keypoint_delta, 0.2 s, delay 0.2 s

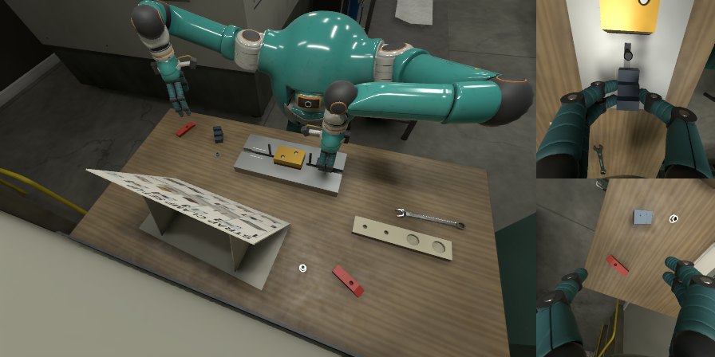R -322 496 646, 0 100 0, 14 0 -99, 108, tips 0 -63 146, 12 61 147, -12 62 147. L 124 592 428, 0 100 0, 34 0 94, 23, tips 0 24 145, 12 -17 146, -12 -17 146. Base. Camera 660, -8 84 54, 100 9 0

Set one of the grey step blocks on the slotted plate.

R500500500500500504501500495t500500500i500500500m500500500 L503508496494500486503500515t500491497i500508497m500508498 B500500500
